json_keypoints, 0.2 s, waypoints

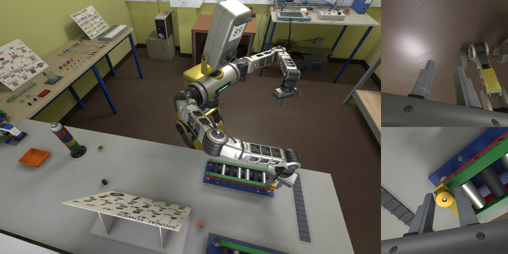R 562 -134 869, 0 0 -100, -99 -14 0, 31. L 320 300 927, 0 0 -100, -41 -91 0, 30. Base. Camera 587 -632 1665, -51 43 -74, 67 74 -4
{"right": {"points": [561.9, -134.1, 989.1, 587.3, -130.7, 869.2, 537.3, -138.0, 869.0]}, "left": {"points": [319.9, 299.5, 1046.8, 310.0, 277.1, 926.7, 330.3, 322.7, 926.9]}, "base": [0.0, 0.0, 0.000]}

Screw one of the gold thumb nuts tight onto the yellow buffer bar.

{"right": {"points": [562.1, -133.7, 989.1, 571.5, -137.8, 869.1, 552.9, -130.5, 869.1]}, "base": [-0.1, 0.0, 0.000]}
